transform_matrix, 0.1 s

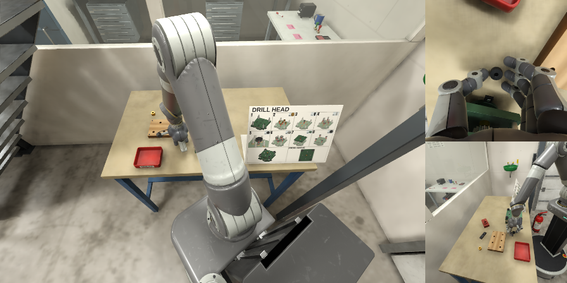R 515 -57 24, 2 0 -100, 96 -28 2, 32, tips 0 -27 175, 30 23 177, 0 28 179, -30 23 177. Base. Head -36 55. Camera -2 114 794, 46 -34 -82, -59 -81 0
matrix: 0.280 0.960 0.015 0.515 0.960 -0.280 -0.005 -0.057 0.000 0.016 -1.000 0.024; gripper: 0.032; thumb: 0.000 -0.027 0.175; index: 0.030 0.023 0.177; middle: 0.000 0.028 0.179; ring: -0.030 0.023 0.177
base: 0.000 0.000 0.000
head: -0.629 0.960

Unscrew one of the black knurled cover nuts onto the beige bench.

matrix: 0.279 0.960 0.015 0.515 0.960 -0.279 -0.005 -0.057 0.000 0.016 -1.000 0.034; gripper: 0.035; thumb: 0.000 -0.029 0.175; middle: 0.000 0.029 0.179; ring: -0.030 0.024 0.177
